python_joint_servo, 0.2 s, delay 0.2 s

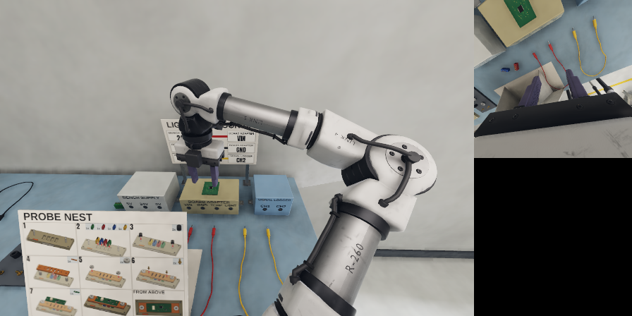R joints 50 114 -67 115 -58 99 -94, 608 99 291, 0 -1 -100, -23 -97 1, 50. Torso joints 679. Base. Camera 258 2 608, 82 2 -57, 2 -100 0
arm.servo_j([0.872, 1.996, -1.168, 2.002, -1.014, 1.734, -1.644])
arm.gripper.move(0.050)
torso.move(0.679)
base.move(0.000, 0.000, 0.000)

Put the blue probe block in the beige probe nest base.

arm.servo_j([0.560, 1.913, -1.354, 1.895, -1.183, 1.655, -1.377])
